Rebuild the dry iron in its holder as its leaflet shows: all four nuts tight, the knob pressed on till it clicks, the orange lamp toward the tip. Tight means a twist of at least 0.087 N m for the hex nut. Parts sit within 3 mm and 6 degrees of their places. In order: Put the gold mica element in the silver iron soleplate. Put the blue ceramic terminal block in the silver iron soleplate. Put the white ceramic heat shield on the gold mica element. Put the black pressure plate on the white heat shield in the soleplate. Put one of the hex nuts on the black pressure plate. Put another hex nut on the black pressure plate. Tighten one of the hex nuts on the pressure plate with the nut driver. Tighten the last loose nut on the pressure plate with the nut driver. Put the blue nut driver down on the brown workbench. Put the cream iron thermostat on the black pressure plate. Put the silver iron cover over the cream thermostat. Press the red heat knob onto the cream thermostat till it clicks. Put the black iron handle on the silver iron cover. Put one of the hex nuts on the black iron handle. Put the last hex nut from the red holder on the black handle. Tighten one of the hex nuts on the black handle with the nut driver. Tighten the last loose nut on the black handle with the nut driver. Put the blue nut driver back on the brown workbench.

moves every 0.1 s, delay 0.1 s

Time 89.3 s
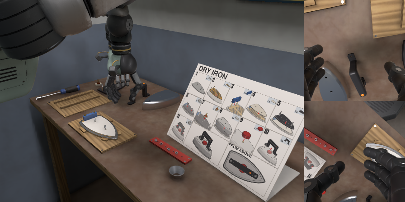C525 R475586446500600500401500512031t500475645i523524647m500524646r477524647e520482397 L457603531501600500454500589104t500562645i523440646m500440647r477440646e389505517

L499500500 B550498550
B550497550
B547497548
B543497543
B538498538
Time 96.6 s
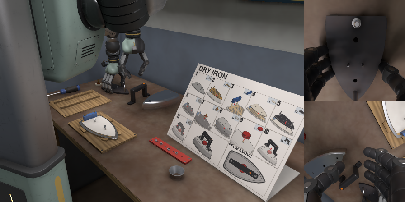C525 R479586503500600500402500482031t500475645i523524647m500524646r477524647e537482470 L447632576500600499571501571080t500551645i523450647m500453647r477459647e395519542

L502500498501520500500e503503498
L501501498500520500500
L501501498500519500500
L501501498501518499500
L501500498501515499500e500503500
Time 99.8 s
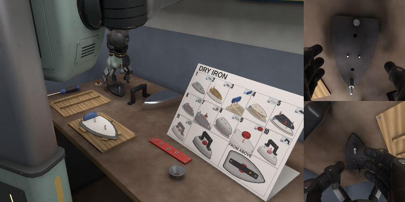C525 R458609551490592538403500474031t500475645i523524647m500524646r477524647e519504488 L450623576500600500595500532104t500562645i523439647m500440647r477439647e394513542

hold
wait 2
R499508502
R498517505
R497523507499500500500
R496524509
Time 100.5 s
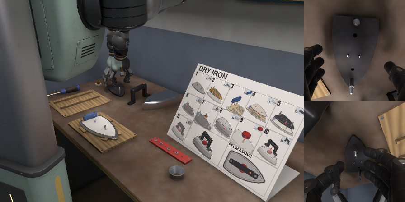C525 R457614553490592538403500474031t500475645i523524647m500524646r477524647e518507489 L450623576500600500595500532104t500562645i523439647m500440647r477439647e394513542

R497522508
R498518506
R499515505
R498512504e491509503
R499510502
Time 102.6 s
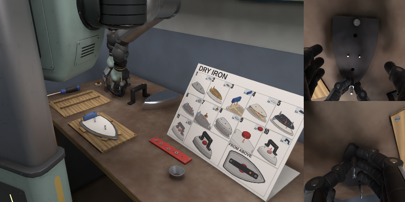C525 R455628558490592537403500474007t500487645i523513648m500511647r477510647e511518492 L450623576500600500595500532104t500562645i523439647m500440647r477439647e394513542

Ri500492499r500495500
Rt500503499i500497499m500498499r500499500
Rt500515494i500492496m500492497r500495497
Rt500525487i500486493m500486494r500490494
Rt500531482i500480491m500482492r500486493
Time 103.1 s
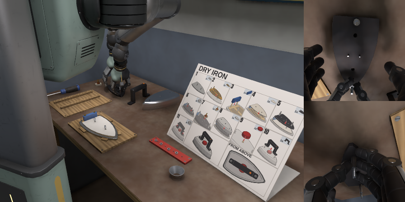C525 R456628558490592537403500474005t500488645i523511647m500511647r477504645e511518492 L450623576500600500595500532104t500562645i523439647m500440647r477439647e394513542

R500500500i500482492m500481491
R499498501499500499500t500528483i500486494r500495497 L499501500497500499500
R497495501497500499500t500520488i500497499m500475489r500499500 L498504500495500498500
R497492502496500498500t500519488i500499500m500471487 L498506500493499498500
R498490504496500497500t500517489m500479491 L498507501491499497500
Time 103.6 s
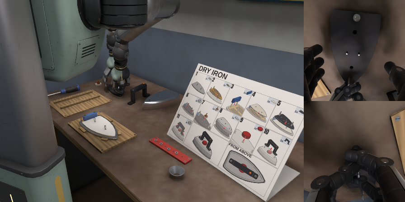C525 R456627558491594533403500475000t500502639i523494640m500512647r477492640e510518492 L450625576502600495595500532104t500562645i523439647m500440647r477439647e394515542

R498490503496500498500m500479491r500499500 L499508500493500497500
R498491502495500498500i500499500r500498499 L499509499496500498500
R499492502495500498500t500511493i500500501m500480492r500499500 L499509498
R498493501497500499500t500512492m500479491 L500508499
Rt500513492i500499500m500478491r500499500
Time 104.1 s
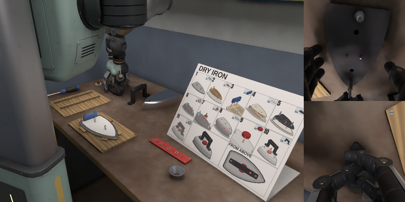C525 R455623560495597525403501475000t500504638i523493640m500512648r477491640e504515495 L449630576505599485594500533104t500562645i523439647m500440647r477439647e397520541

R499498500499500500500t500514490i500498499 L500501498
Rt500515490i500497499m500477490r500498499
Rm500476490
hold
Rt500515490r500499500 Lt500498500i500502500m500503500r500503500
Ri500499500r500498500 Lt500496500i500504500m500505500r500505500
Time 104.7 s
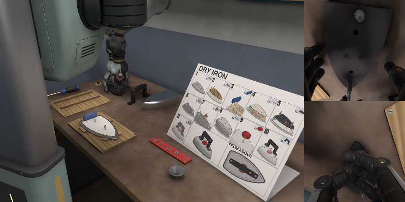C525 R455623560495597523403501475000t500505639i523490640m500513648r477490639e502515495 L449631576505599485594500533104t500562645i523439647m500440647r477439647e398521540

Rt500516489i500498500m500474489 Lm500505500
Rt500490505i500514507m500491498r500515507 Lt500497500i500504500m500505500r500505500
Lt500497500i500504500m500505500r500505500
Li500504500m500505500r500505500
Rt500525484i500487494m500473488r500486494 Lt500497500i500504500m500505500r500505500
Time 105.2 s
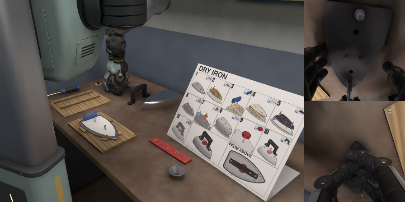C525 R455623560495597524403501475000t500499643i523499645m500512649r477498644e502515495 L449631576505599485594500533094t500558645i523444647m500447647r477446647e398521540

Rt500528482i500483492r500482492 Lt500496500i500504500m500505500r500505500
Lt500496500i500504500m500505500r500505500
Rt500517488i500497498m500476489r500496498 Lt500496500i500499500m500505500r500505500
Rt500510494i500504503m500478491r500504503 Lt500496500i500499500m500501500r500505500
Rt500489504i500517508m500491496r500519508 Lt500496500r500505500
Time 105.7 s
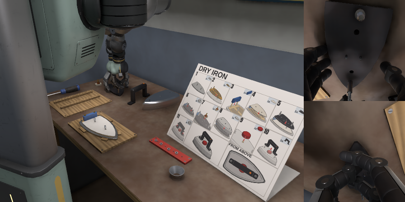C525 R455623560495597523403501475000t500505641i523487639m500513650r477485639e502515495 L449631576505599485594500533084t500554645i523448647m500452646r477453647e398521540

Lt500495500r500505500
Lr500505500
Rt500515493i500494497m500481493r500493497 Lt500496500r500505500
Rt500520489i500489495m500480492r500488495 Lt500497500r500505500
Rt500499499i500503501m500495498r500502501 Lt500497500r500505500
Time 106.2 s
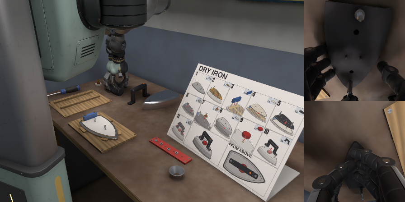C525 R455623560495597523403501474000t500496646i523501646m500509649r477502646e502515495 L449631576505599485594500533079t500549645i523447647m500452646r477460647e398521540

Rt500519488i500494497m500479491r500493497 Lt500497500r500501500
Rt500496500i500509503m500494497r500509503 Lt500497500
Rr500507502 Lt500497500
Rt500512494i500497500m500483494r500498500 Lt500496500
Rt500504498i500501500m500491496r500502500 Lt500495500
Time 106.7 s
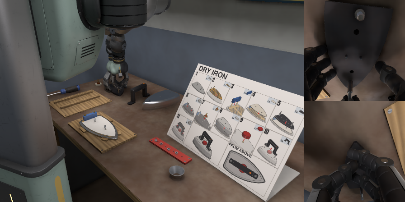C525 R455623560495597523403501475000t500496644i523500645m500510649r477500645e502515495 L449631576505599485594500533075t500545645i523447647m500452646r477461647e398521540

Rt500505498r500500499
Rt500496501i500506502m500494497r500506502 Lt500495500i500503500m500504500r500504500
Rt500501500i500503501m500492497r500503501
Rt500506497i500499500m500489496r500499500 Li500504500m500505500r500505499
Rt500510495i500496498m500488495r500496498 Lt500494499i500504500
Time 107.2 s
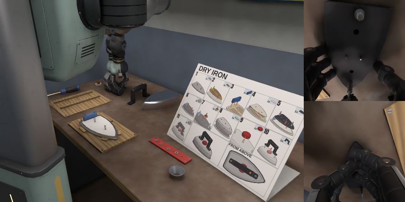C525 R455623560495597523403501475000t500496644i523502646m500509649r477502646e502515495 L449631576505599485594500533071t500542645i523448647m500453646r477462647e398521540

Rt500508495m500489495 Lt500493499i500504500m500505500r500506499
Rt500507496i500498499r500498499 Lt500492499i500505500m500505500
Rt500511494i500497499m500486494r500497499 Lt500492499i500506500m500506500r500507499
Rt500514492i500496498m500484493r500496498
Rt500513493m500485493 Lt500495500i500507500m500506500r500506500
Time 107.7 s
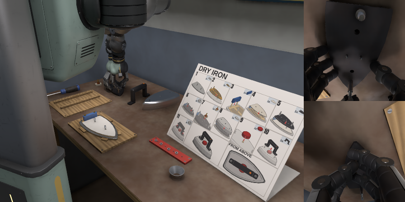C525 R455623560495597523403501475000t500499643i523498644m500510649r477498644e502515495 L449631576505599485594500533062t500536644i523449646m500456646r477467646e397521541

Rt500507496i500501500m500487495r500501500 Lt500494500i500508500m500507500r500504500
Rt500520489i500493498m500477491r500492498 Lt500496500i500505500m500504500r500502500
Rt500514493i500496500m500480493r500495500 Lt500499500i500501500m500499500r500499500
Rt500511495i500498500m500482493r500497500 Lt500501500i500499500m500498500r500497500
Rt500492503i500512504m500492497r500512504 Li500499500m500498500r500496500
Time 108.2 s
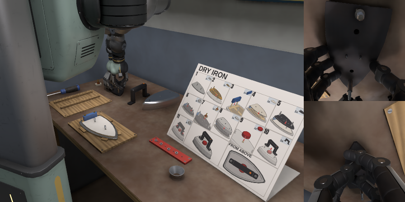C525 R455623560495597523403501475000t500502642i523492642m500512650r477491643e502515495 L449631576505599485594500533060t500535644i523449646m500457646r477470646e398521540

Ri500512504 Lt500502500i500499500m500497500
Lt500503500i500499500m500497500r500497500
Rt500517491i500492497m500481492r500492497 Lt500506500i500496500m500494500r500495500
Rt500506497i500498499m500491496r500498499 Lt500514500i500492500m500489500r500489500
Rt500503499i500499500r500500499 Lt500521499i500490500m500485500r500484500
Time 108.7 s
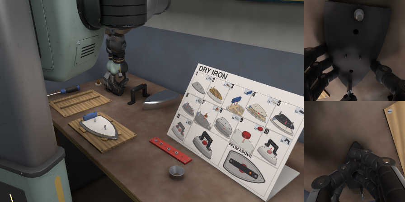C525 R455623560495597523403501475000t500498644i523499645m500509649r477499645e502515495 L449631576505599485594500533067t500538644i523445646m500454646r477465646e398521540

Rt500496501i500506502m500494497r500507502 Lt500524499i500490500m500487500r500483501
Rt500498501r500505502 Li500490500m500490500r500484500
Rt500504498i500501500m500491496r500500501 Lt500509500i500491500m500493500r500488500
Rt500511495i500496498m500488495r500495498 Lt500503501i500495500m500497500
Rt500511495i500495498 Li500499500m500500501
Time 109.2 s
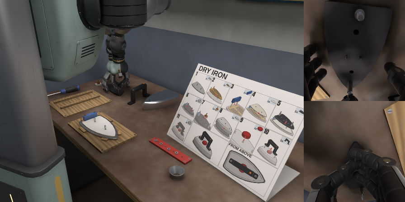C525 R455623560495597523403501475000t500496644i523502646m500509649r477502646e502515495 L449631576505599485594500533107t500562644i523430646m500437646r477442646e398521540

Rt500508496i500497499m500489495r500497498 Li500502500m500502500
Rt500504498i500501500m500490496r500501500 Li500503500m500503500
Rt500502499i500502501m500491496r500503501 Li500503500m500503500
Ri500502501 Li500503500
Rt500504498i500500501m500489496r500500501 L499498499501500501500i500503500
Rt500507496i500499499m500488495r500498499 L498494500503501502500
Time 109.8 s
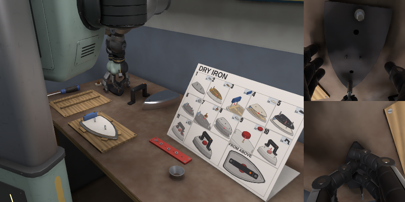C525 R455623560495597523403501475000t500497644i523500645m500510649r477501645e502515495 L449631576505599486594500533105t500562645i523434646m500440647r477440646e398521540

Rr500498499 L498491502505501502500i500502500
Rt500506497i500499499m500489495 L497488504507501502500i500502500
Rt500511494i500497499m500486494r500497499 L496487504508501502500i500503500
Rt500512493i500496498m500485493r500496498 L497489503507501502500i500503500
Rt500511494i500497499m500485494r500497499 L498492502505501502500i500503500
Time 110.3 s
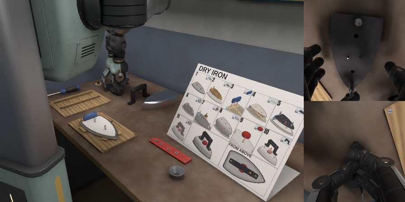C525 R455623560495597523403501475000t500499643i523498644m500510649r477498644e502515495 L448626579501600497595500531105t500562645i523437647m500440647r477440646e395516542

Rt500523486i500489496m500476490r500489496
Rt500518490i500494498m500479491r500493498
Rt500511495i500499500m500481493r500498500
Rt500491504i500514506m500492497r500514506
Rt500492503r500514505
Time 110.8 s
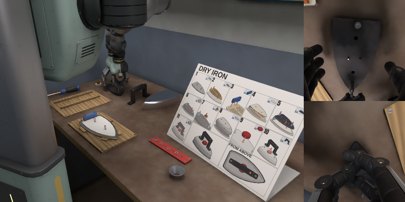C525 R455623560495597523403501475000t500502642i523491642m500512650r477491642e502515495 L447625580500600500595500530105t500562645i523440646m500440647r477440646e394514542

Ri500510504
Rt500515492i500493497m500482493r500493497
Rt500519490i500488495m500481492r500488496
Rt500500499i500501500m500493497r500501501
Rt500515492i500495498m500480492r500495498
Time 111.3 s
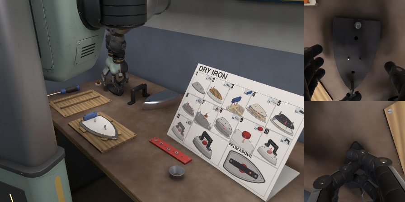C525 R455623560495597523403501475000t500500643i523495643m500511650r477494643e502515495 L447625580500600500595500530105t500562645i523440646m500440647r477440646e394514542

Rt500511494i500499500m500482493r500498499
Rt500497502i500506502m500493497r500506502
Rt500489505i500517506m500498499r500517506
Rt500475509i500541510m500518503r500541510
Rt500449507i500572502m500541503r500576500
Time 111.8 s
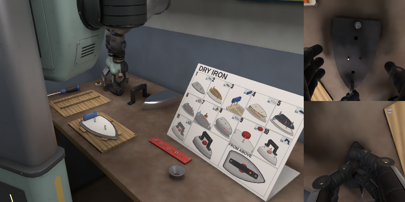C525 R455623560495597523403501475000t500495646i523505647m500511650r477505647e502515495 L447625580500600500595500530105t500562645i523440646m500440647r477440646e394514542

Rt500443502i500586483m500558498r500588483
Rt500451496i500564479m500544495r500561482
Rt500467493m500529493r500529485
Rt500481493i500513491r500510493
Rt500488495i500508494r500510492
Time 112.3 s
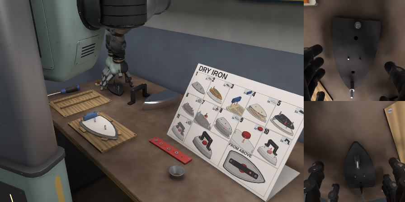C525 R455623560495597523403501475119t500433649i523595635m500570648r477593637e502515495 L447625580500600500595500530105t500562645i523440646m500440647r477440646e394514542

Rt500494497i500506495m500501499r500509493
Rt500500499m500496500
Rt500506499m500493500
Rt500509500m500491500
Rt500510499m500490499
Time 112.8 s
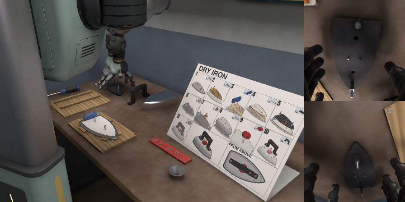C525 R455623560495597523403501475120t500430646i523602629m500568647r477603629e502515495 L447625580500600500595500530105t500562645i523440646m500440647r477440646e394514542

Rt500509499i500501500m500490499
Rt500508500m500490500
Rt500506500m500490500
Rt500506500m500489500
Rt500507500m500488500
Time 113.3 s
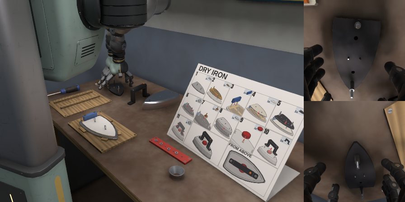C525 R455623560495597523403501475093t500442645i523603629m500552647r477603629e502515495 L447625580500600500595500530105t500562645i523440646m500440647r477440646e394514542

Rt500508500m500488500
Rt500508500m500488500
Rt500508500m500488500
Rt500509500m500488500
Rt500509500m500488500
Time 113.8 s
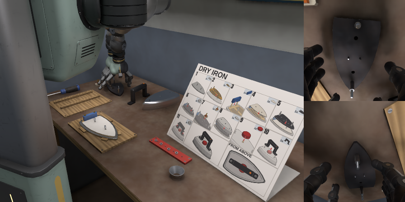C525 R455623560495597523403501475065t500452645i523603629m500535647r477603629e502515495 L447625580500600500595500530105t500562645i523440646m500440647r477440646e394514542

Rt500509500m500489500
Rt500509500m500495500
Rt500510500m500496500
Rt500511500
Rt500512499
